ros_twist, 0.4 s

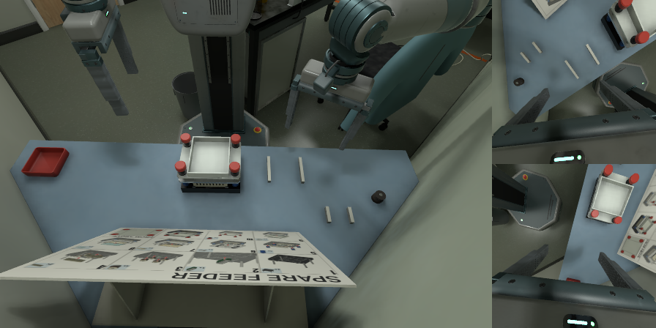R 484 -139 219, 1 0 -100, 99 12 1, 128. L 520 295 129, 0 0 -100, -46 -89 0, 128. Base. Camera 921 121 578, -56 1 -83, -1 100 2

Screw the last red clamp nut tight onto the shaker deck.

right_twist: {linear: {x: -0.001, y: -0.002, z: -0.015}, angular: {x: 0.00, y: 0.00, z: 0.00}}
right_gripper: {position: 0.128}
left_twist: {linear: {x: 0.001, y: 0.000, z: -0.001}, angular: {x: 0.00, y: 0.00, z: 0.00}}
left_gripper: {position: 0.128}
cmd_vel: {linear: {x: 0.000, y: 0.000}, angular: {z: 0.000}}
